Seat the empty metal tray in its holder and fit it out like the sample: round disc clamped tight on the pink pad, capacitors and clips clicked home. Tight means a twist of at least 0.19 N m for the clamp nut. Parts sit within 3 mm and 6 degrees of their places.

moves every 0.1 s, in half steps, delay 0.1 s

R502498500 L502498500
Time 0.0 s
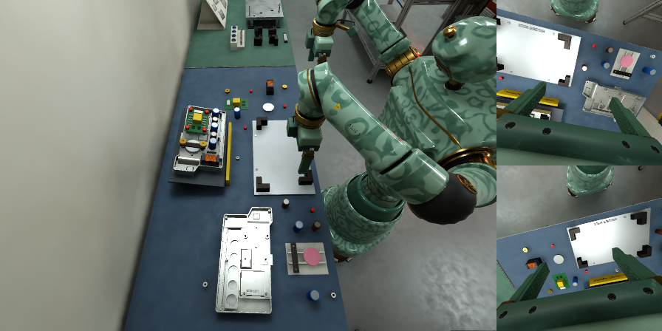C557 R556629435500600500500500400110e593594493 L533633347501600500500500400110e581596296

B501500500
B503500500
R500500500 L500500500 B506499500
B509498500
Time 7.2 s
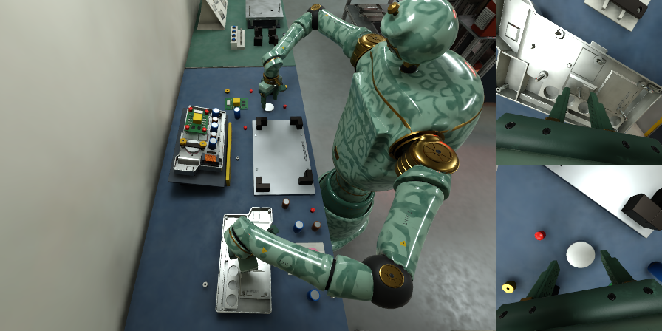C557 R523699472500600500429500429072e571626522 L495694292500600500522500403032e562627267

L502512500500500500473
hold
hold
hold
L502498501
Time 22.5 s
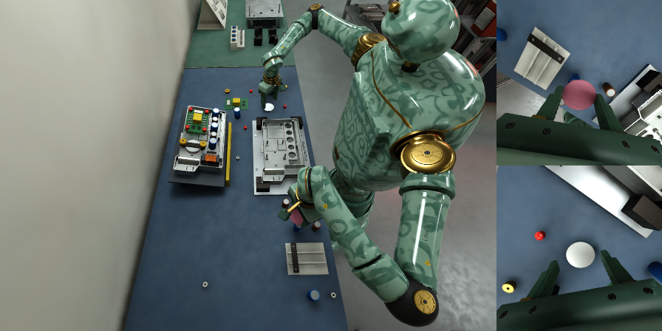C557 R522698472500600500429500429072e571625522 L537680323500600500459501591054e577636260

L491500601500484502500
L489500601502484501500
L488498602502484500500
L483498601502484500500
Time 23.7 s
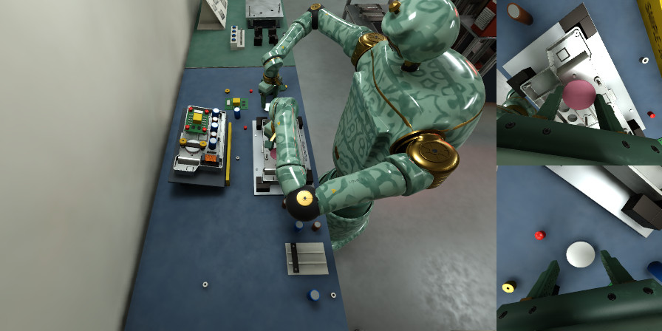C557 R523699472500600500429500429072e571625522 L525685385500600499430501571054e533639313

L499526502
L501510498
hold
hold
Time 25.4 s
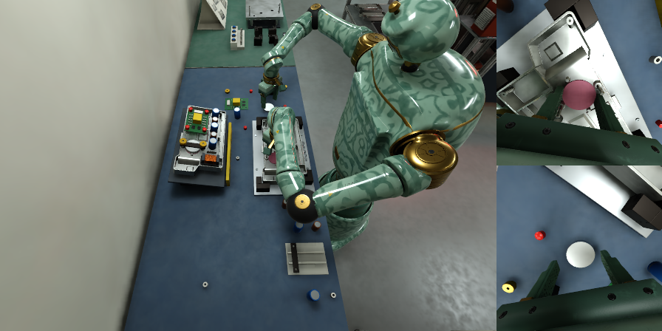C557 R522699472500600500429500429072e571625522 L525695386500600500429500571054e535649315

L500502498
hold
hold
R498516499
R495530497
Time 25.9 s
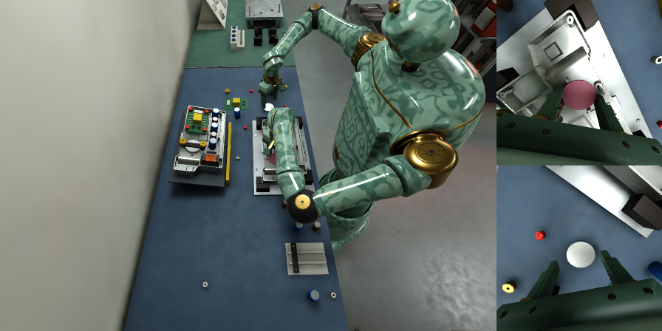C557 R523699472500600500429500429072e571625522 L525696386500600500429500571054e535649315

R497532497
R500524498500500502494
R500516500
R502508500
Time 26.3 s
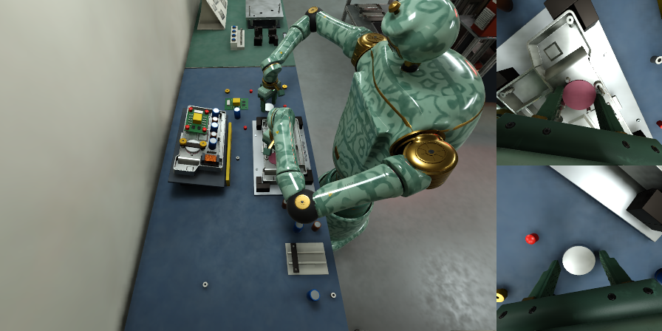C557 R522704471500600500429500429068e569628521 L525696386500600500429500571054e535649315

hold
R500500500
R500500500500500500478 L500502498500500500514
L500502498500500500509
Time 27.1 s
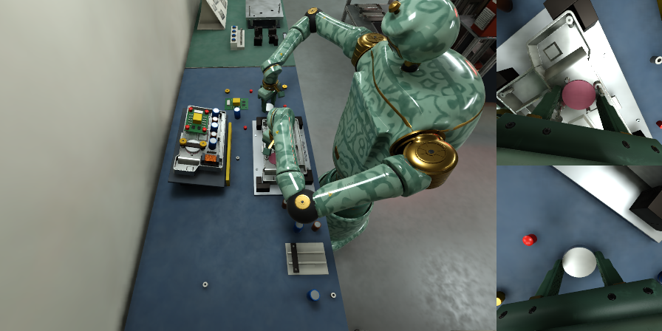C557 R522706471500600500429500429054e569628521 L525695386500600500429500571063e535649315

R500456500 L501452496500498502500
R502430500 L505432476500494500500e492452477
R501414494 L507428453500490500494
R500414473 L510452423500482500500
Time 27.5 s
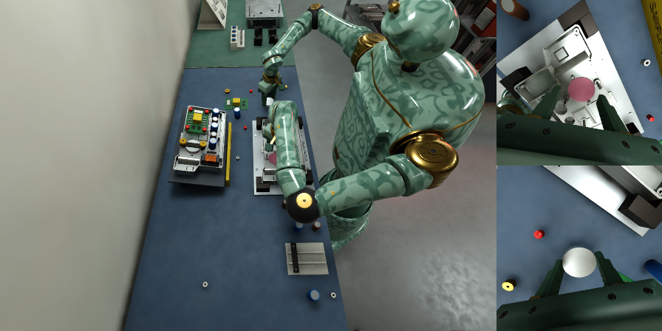C557 R522695471499600500429499429054e570625522 L525685383500600500427500568063e533642313

R502424448 L511480403500474498493
R504452423 L513494392500472498500
R504478406 L513498390500474498496
R505492400 L513500392498474499500e564498406
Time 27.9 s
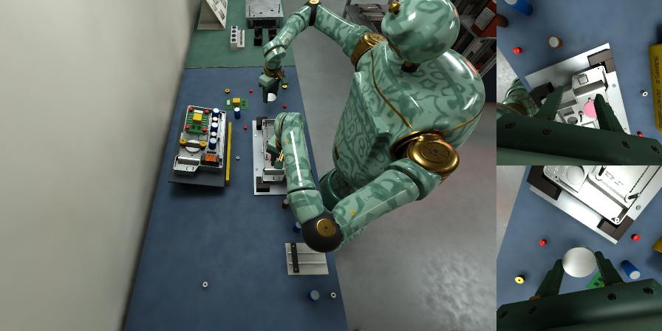C557 R522682458499600500429500429054e565620518 L528680362500600501416499554050e540635294

R504494398 L513500392498474500497
R506496398 L515500391500474500500
R506496398 L515500391500474498496
R505496400 L513500392498474499500
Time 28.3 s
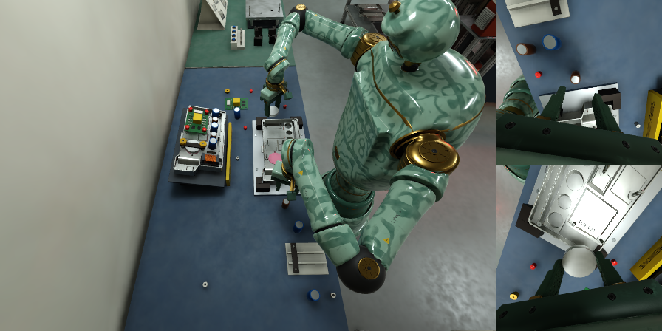C557 R523681439500600501429500429054e549619505 L530680341499600501408499539047e556634274

R503496401 L513500392498474500496
R505496400 L513500392500474500500
R505496400 L513500392500474498496
R504496398 L513504394498472499500
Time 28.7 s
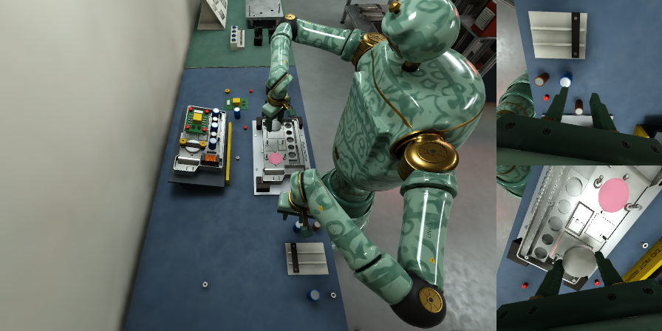C557 R524680414500600500429500429054e537620487 L533680315500600501402500517035e577631260

R503496401 L513516400498472500500
R503496403 L510544423500480500500
R503502411 L506570449500490500500
R501518438 L504570474
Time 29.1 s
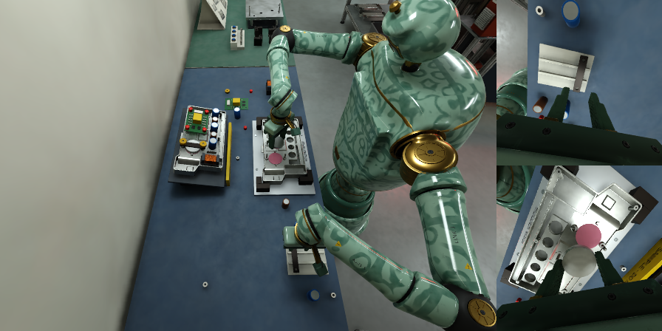C557 R525679393500600500429500429054e530620466 L535687296500600501400500500035e594627255

R499528469 L502554493
R500520490 L501528504
L501508504
hold
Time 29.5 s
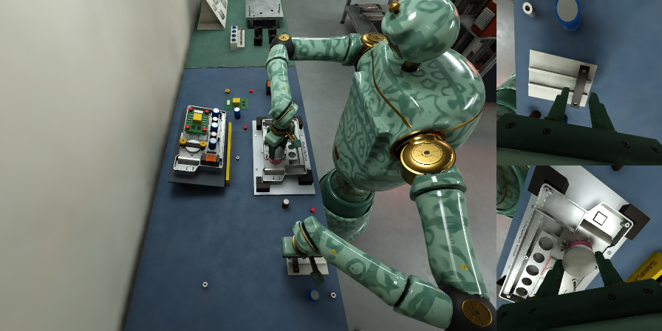C557 R524684386500600500429500429054e529623458 L535697294500600500400500500035e595629255

hold
R499502502
R497504505
R497506505
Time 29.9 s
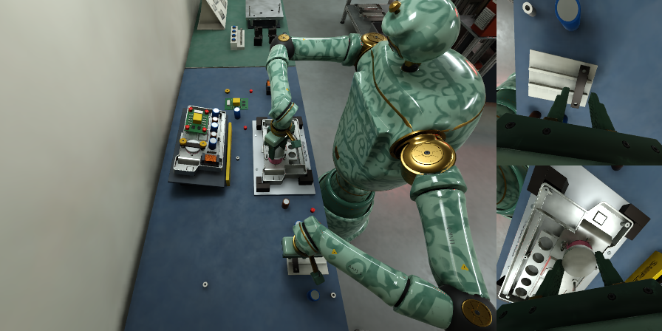C557 R524684386500600500429500429054e529623458 L535697294500600500400500500035e595629255

R499508502
R500510500
R500510500
R500510500
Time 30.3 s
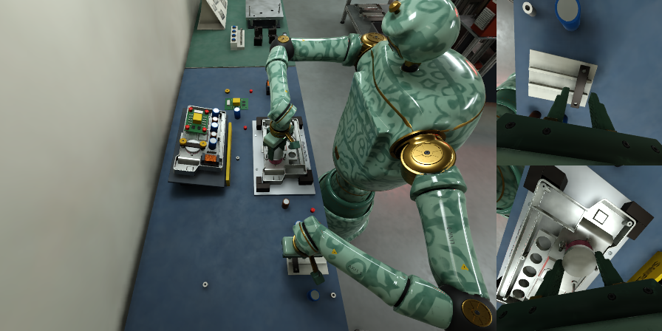C557 R524686387500600500429500429054e529624458 L535697294500600500400500500035e595629255

R500510500
R502510500
R502510501
R502510501
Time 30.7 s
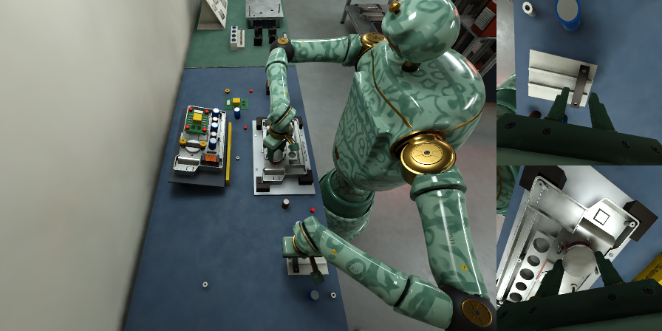C557 R524689387500600500429500429054e529626458 L535697294500600500400500500035e595629255

R500510502
R500510500
R502510500
R502510500
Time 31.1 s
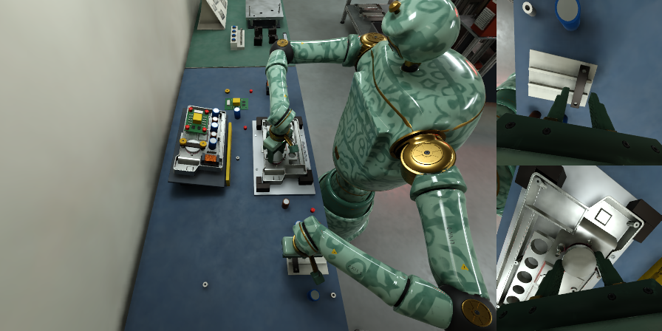C557 R524692387500600500429500429054e529627458 L535697294500600500400500500035e595629255

R500508500
R500506500
hold
hold
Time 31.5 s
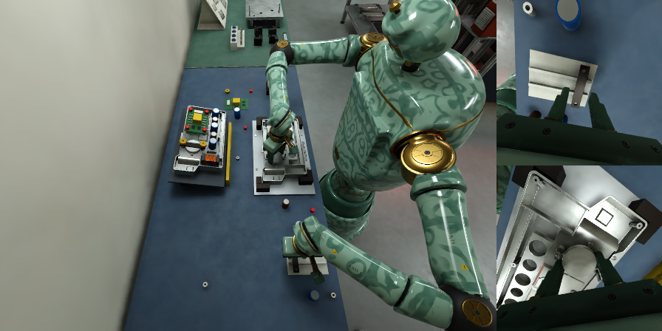C557 R524693387500600500429500429054e529628458 L535697294500600500400500500035e595629255

L500516500
L500530500
L498532500
L498524500499500502493
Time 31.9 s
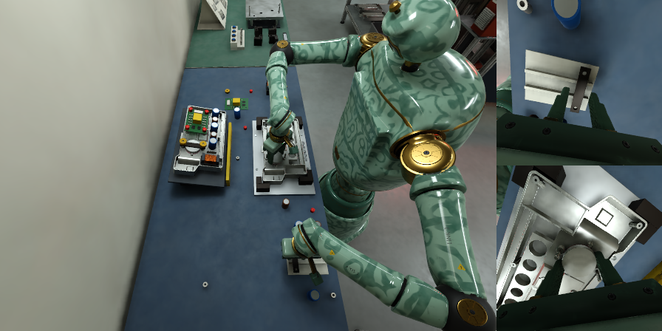C557 R524693387500600500429500429054e529628458 L535700294500600500400500500035e594629255

L502516500
R500504500500500500514 L502508500500500500480
R500504500500500500509
L500502500
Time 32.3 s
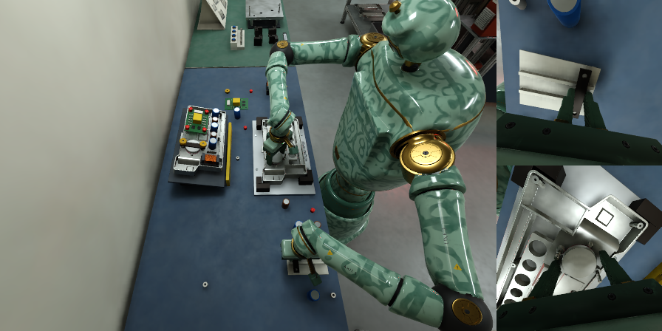C557 R524694387500600500429500429068e529628457 L535704294500600500400500500017e593631255

hold
R500494500 L500498500
R500474502 L500480500
R502452508 L499458504
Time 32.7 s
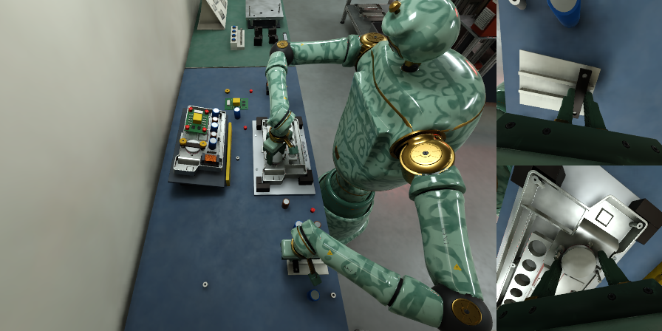C557 R524693387500600500429500429063e529628457 L535704294500600500400500500017e593631255

R507436527 L498438519500504500500
R511434553500500500497 L497428538500510500500
R515454579 L495444565500528500500
R518480599501500498496e522488591 L492466586500546498500
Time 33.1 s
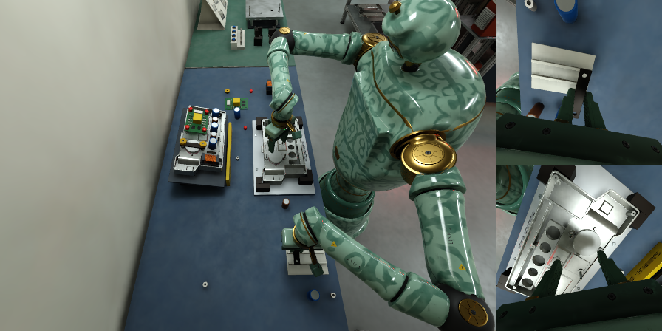C557 R525681392499600499429499429062e530620464 L535692298499600500400499503017e593629255

R517494605e530500600 L489480597500552498500
R519500606 L487486600500552500500
R521500606 L489490601500550500500
R519500606502500500496 L490490603500548500500
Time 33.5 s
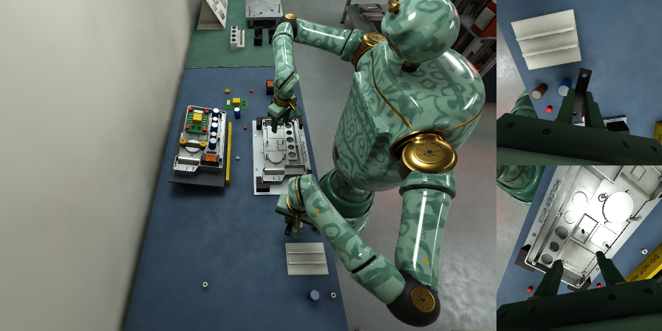C557 R529678417499600499430499429058e537619486 L532687320500600500410500543017e576634260

R518500607 L489490601500548500500e411510558
R518500607 L489490601502550500500
R518500607 L491488601502550500500
R516500607501500498496 L491490599500548500500
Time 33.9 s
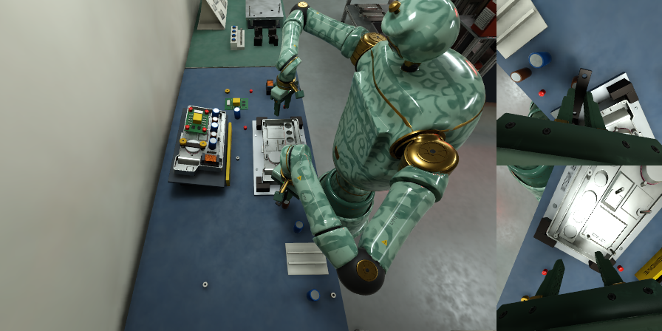C557 R533678440499600500430499429054e551618507 L530685343500600500432500574017e557637273

R516500607 L489490599500548502500
R516500607 L489490601502548500500
R519500606 L491488601502548500500
R523500605500500502496 L491488599500548502500e455512593
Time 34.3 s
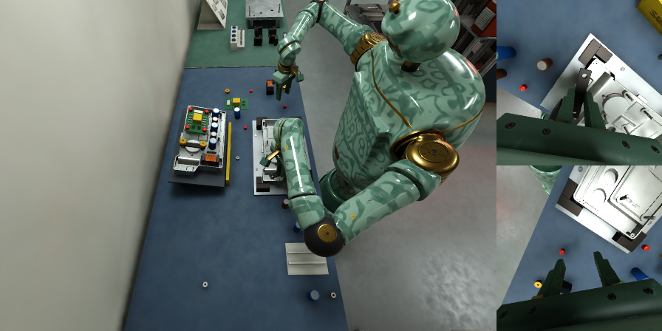C557 R536678463500600500430500429050e572619522 L527683365501600499464501593017e541638292

R525500605 L491492593500548502500
R523500605502500500500 L491498580502546500500
R521500606 L492514553502528501500
R521502606502500500496 L496528528
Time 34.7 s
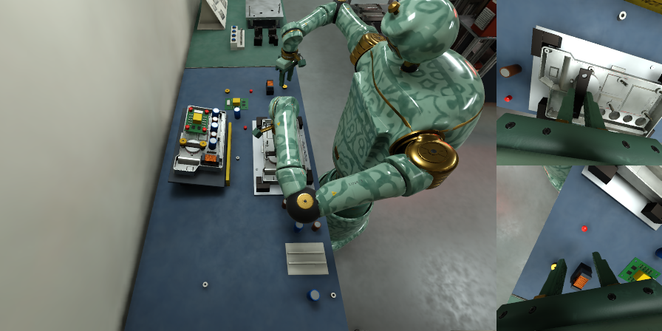C557 R541678486500600499430499429046e596623530 L525682384501600499498501600017e533640312

R520514602 L500522510
R519532594 L500508500500500500500
R514560567 L500500498
R509582539
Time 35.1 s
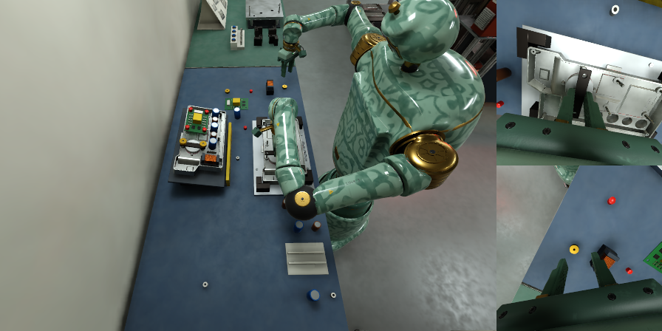C557 R545683506500600499430499429042e612627531 L525686386500600500500500600017e533644316

R506576517e501508498
R503558505e497508497
R502530501
R502508500
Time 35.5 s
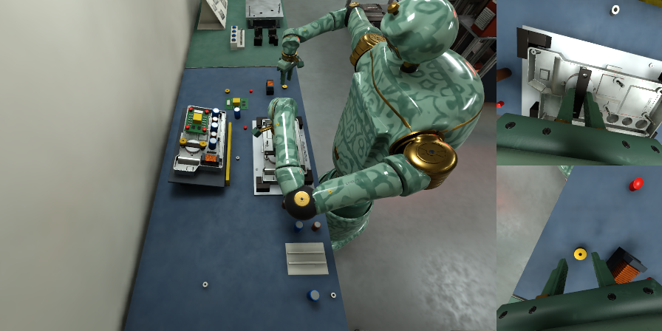C557 R546698510500600499430500429042e614628531 L525686386500600500500500600017e533644316

hold
R500500500
hold
L500502500
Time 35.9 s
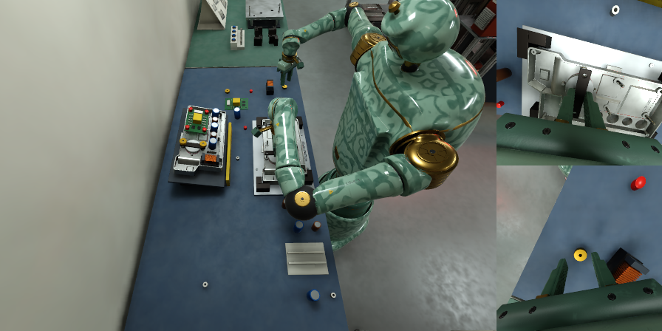C557 R546698510500600500430500429042e613628531 L525686386500600500499500600017e533644316

L500504500
L502508500
L502510500
L500510500
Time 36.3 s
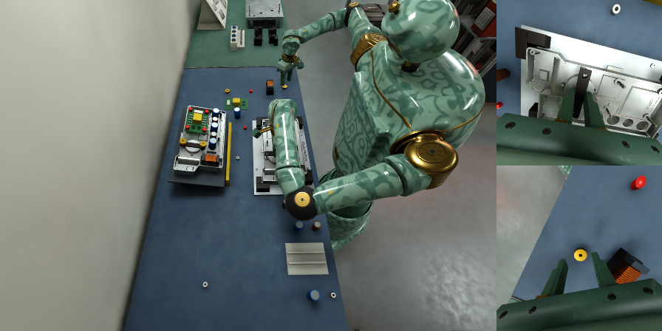C557 R546698510500600500430500429042e613628531 L525687386500600500500500600017e534645316

L500510500
L502510500
L502510500
L502510500
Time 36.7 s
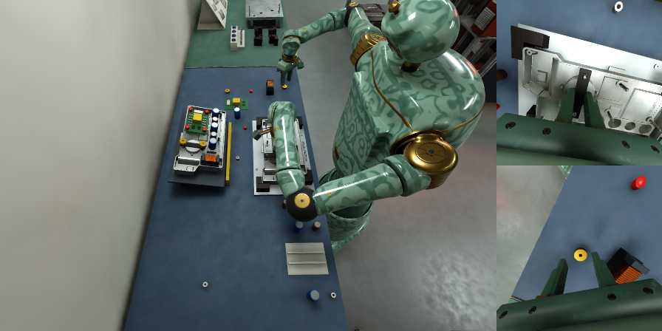C557 R546698510500600500430500429042e613628531 L525689386500600500499500600017e534647316

L500508500
L500508500
hold
hold
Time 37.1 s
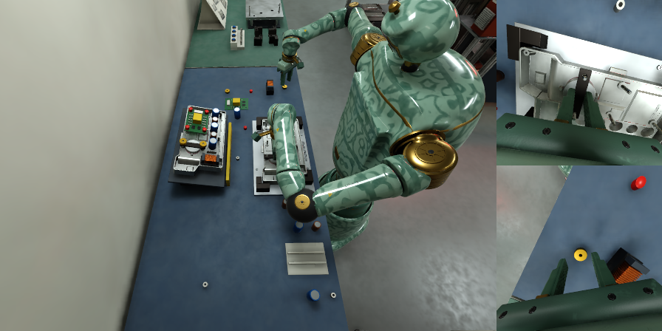C557 R546698510500600500430500429042e613628531 L525692386500600500499500600017e535649316

R498516499
R496532499502502500500
R498532499
R500524498500500500494
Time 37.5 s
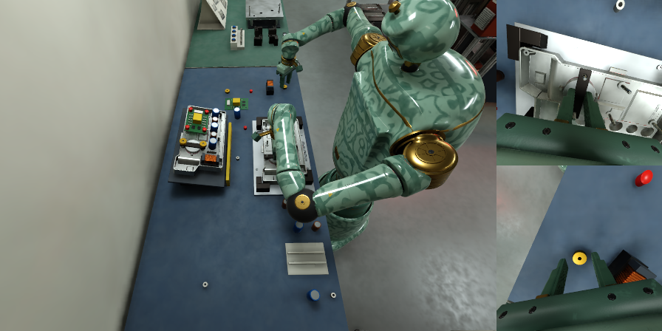C557 R545703509500600501429501429042e611628531 L525692386500600500499500600017e535649316

R502516500
R500510500
hold
hold
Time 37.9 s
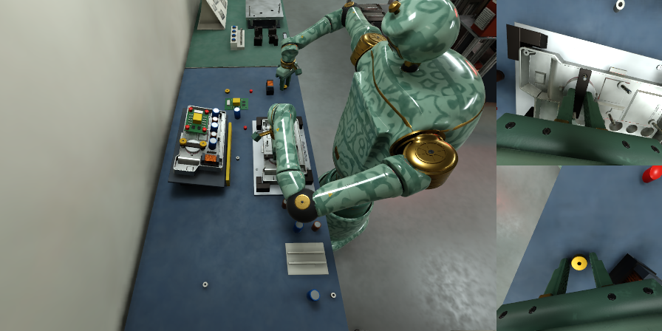C557 R545706509500600500429500429036e610628531 L525692386500600500499500600017e535649316

R502498500500500502478 L501502498500500500515
L501504498500500500508
R500498500500500500500
hold
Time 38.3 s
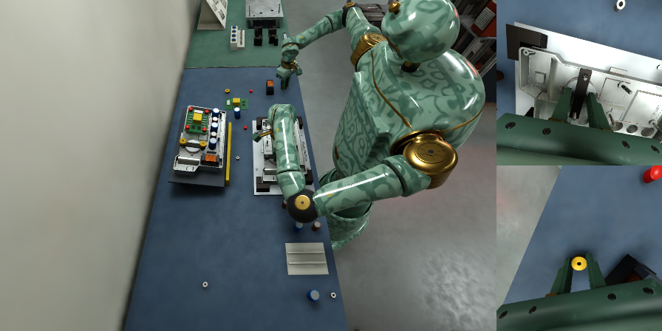C557 R545706509500600500429500429024e610628531 L525692386500600500500500600025e535649315

R500496500 L500498498
R500478498 L501478496
R500454498 L503458489e494472491
R500428498 L508452463
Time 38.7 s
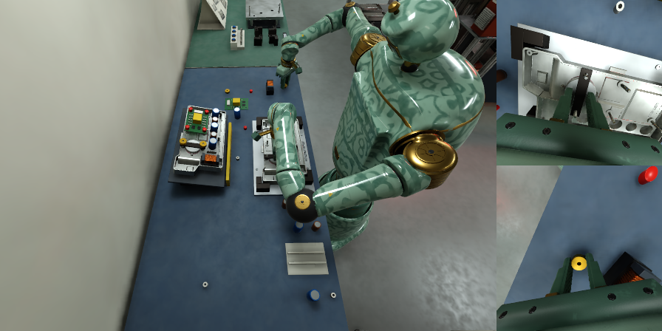C557 R545703509500600500429500429024e611628531 L525689385500600500500500600025e534648315

R500412492500498500500 L513458433500500500504
R496414466500492498500 L515474410
R493428438500486498500 L517492401
R490456414500480498500 L519500399e548504408
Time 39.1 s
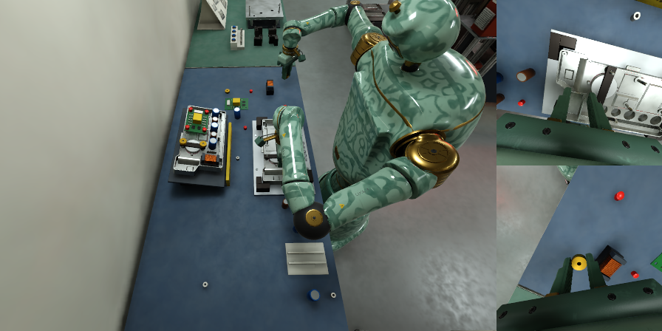C557 R545687506499600500431500428024e613627531 L527682373499600500500500600029e537641302

R488482400500474498500 L517500399500500498503e557506410
R485494397500474500500 L519500399e565502412
R481496396498474500500 L519500399
R479496396498474500500e398476479 L518500397
